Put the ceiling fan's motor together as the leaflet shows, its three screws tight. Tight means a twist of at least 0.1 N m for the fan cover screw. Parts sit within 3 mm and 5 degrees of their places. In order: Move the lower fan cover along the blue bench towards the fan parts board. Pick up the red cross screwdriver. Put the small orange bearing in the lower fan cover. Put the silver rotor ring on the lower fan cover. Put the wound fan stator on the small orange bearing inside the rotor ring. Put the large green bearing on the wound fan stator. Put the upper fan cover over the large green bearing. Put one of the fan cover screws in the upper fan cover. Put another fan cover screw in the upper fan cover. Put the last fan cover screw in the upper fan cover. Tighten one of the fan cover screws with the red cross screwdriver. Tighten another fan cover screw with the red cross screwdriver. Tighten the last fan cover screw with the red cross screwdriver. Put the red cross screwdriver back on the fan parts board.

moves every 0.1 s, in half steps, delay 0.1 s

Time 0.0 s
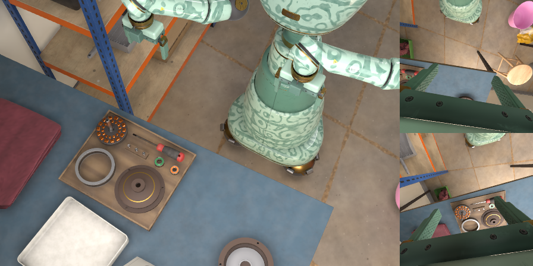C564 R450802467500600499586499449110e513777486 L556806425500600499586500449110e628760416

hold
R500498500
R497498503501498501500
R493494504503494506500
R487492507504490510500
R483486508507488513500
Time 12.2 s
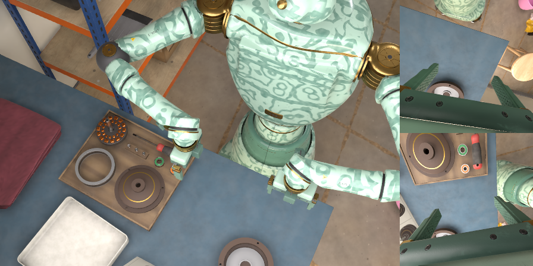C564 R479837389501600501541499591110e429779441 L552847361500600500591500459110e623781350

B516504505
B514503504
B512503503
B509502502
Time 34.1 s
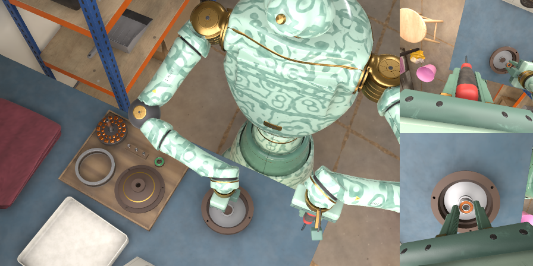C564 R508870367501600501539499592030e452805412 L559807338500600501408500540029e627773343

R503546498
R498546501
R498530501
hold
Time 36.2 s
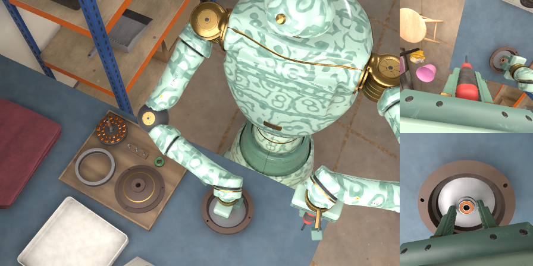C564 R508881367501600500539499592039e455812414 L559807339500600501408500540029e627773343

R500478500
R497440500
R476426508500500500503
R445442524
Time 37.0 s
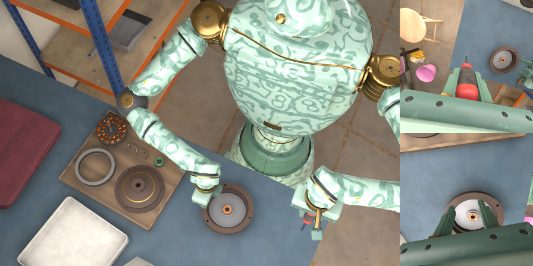C564 R487868374502600500539499592051e437802426 L559807338500600501408500540029e627773343

R390500537500500500504
R392502540
R390502541501500502505
R390500541
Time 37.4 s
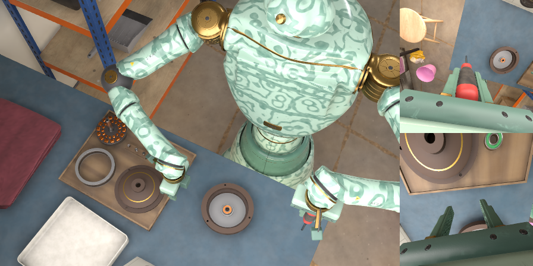C564 R463868382502600500539499592060e427798443 L559807339500600501408500540029e627773343

R392500540501500502504
R391500538
R390500537500500500504
R390500537
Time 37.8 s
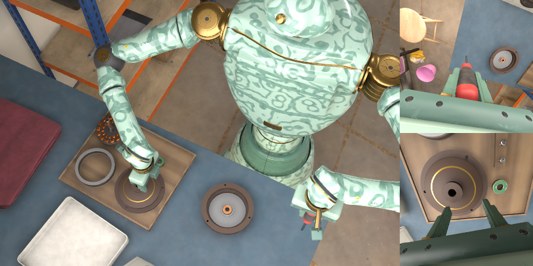C564 R437868391502600500539499592068e422794457 L559807339500600501408500540029e627773343

R390498537500502500504
R390498537
R388500538501500502505
R388502538
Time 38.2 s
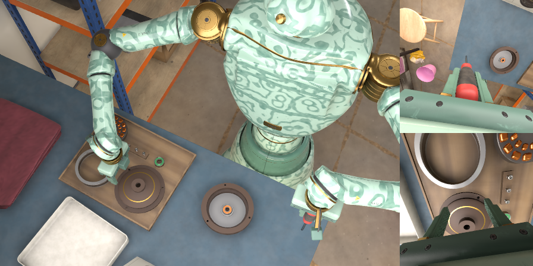C564 R417868397502600501539499592077e421791465 L559807339500600501408500540029e627773343

R399508532
R418520528498500501500
R446522519
R476512508
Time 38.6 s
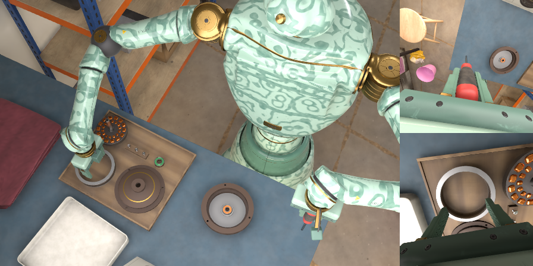C564 R399871403502600500539499592077e421792467 L559807339500600501408500540029e627773343

R496502501500500503505
hold
R500500500500500500500
R500500500500500500497
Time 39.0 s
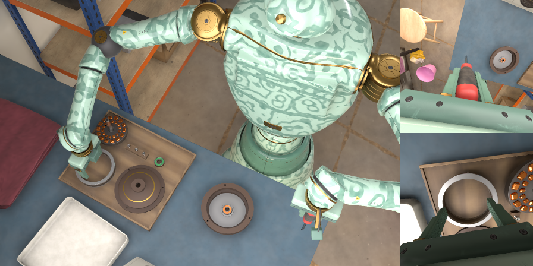C564 R398872403501600500539499592082e421792467 L559807339500600501408500540029e627773343

R502498499500500500500
R503498500
hold
hold
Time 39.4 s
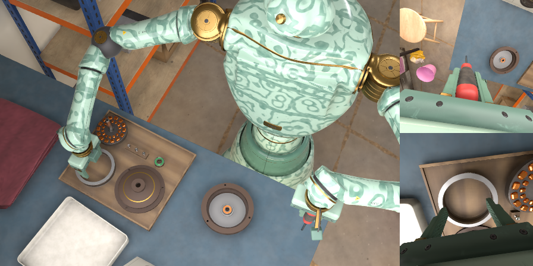C564 R398872403501600500539499592079e421792466 L559807339500600501408500540029e627773343

hold
R504514502
R508528501
R508536501
R504534502
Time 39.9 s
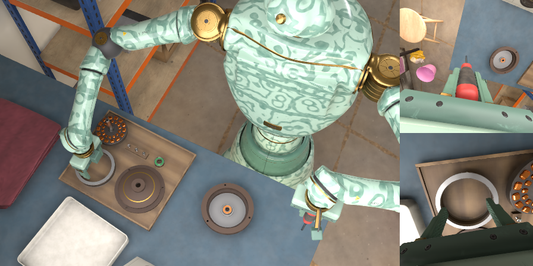C564 R399876403501600500539499592079e422794466 L559807339500600501408500540029e627773343

R501526502
R500512500500500500522
R500500500
R501494502
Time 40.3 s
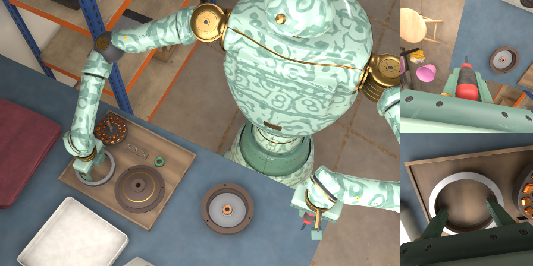C564 R399880403501600501539499592092e422796465 L559807339500600501408500540029e627773343

R501492502
R500488500
R500482500
R500478500
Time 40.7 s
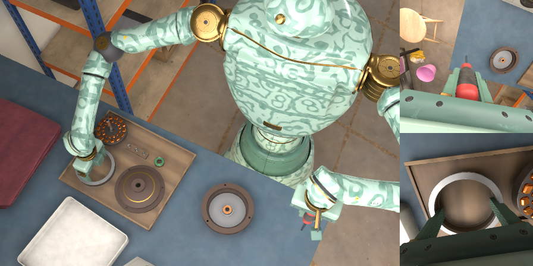C564 R399879403502600501539499592093e422795465 L559807338500600501408500540029e627773343

R500482500
hold
hold
hold
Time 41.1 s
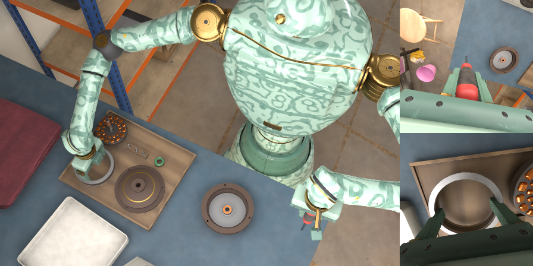C564 R399877403501600501539499592093e422794465 L559807338500600501408500540029e627773343

hold
hold
hold
hold
R501494502
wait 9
R515462496
R533434490
R563442480
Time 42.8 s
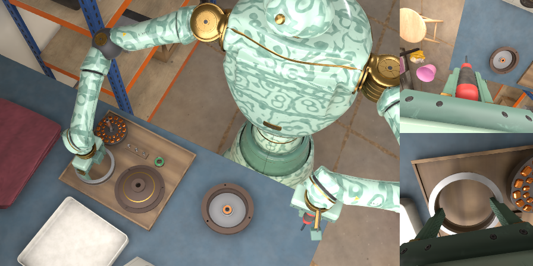C564 R404869402501600500539499592093e421791467 L559807339500600501408500540029e627773343

R592472469
R609490464
R613492463e501504472
R615492462
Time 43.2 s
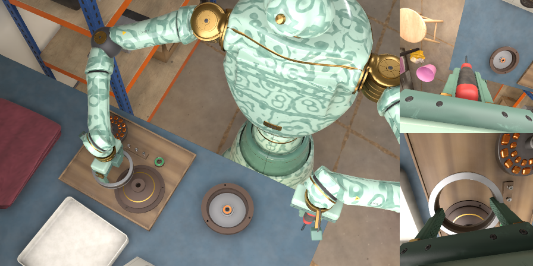C564 R423868395501600501539499592093e421792464 L559807338500600501408500540029e627773343

R612492462
R612492462
R609492462
R611492460
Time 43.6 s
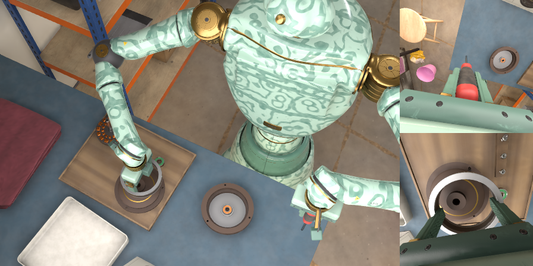C564 R446867387501600501540499592093e423795453 L559807338500600501408500540029e627773343

R611496460
R611496460
R611496460
R610496463
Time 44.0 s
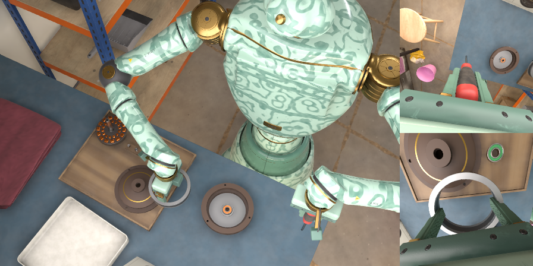C564 R472867378501600501540499592093e430800438 L559807338500600501408500540029e627773343

R612498465
R610496466
R613494466
R610496466
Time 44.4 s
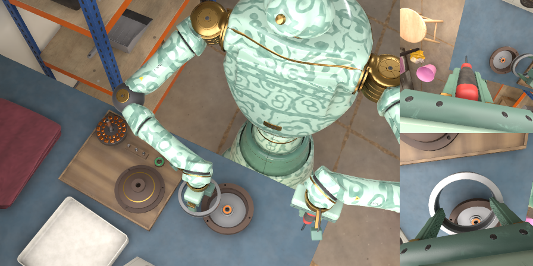C564 R492867371501600501540499592093e441803421 L559807338500600501408500540029e627773343

R601502468
R569516478
R533528490
R510522500
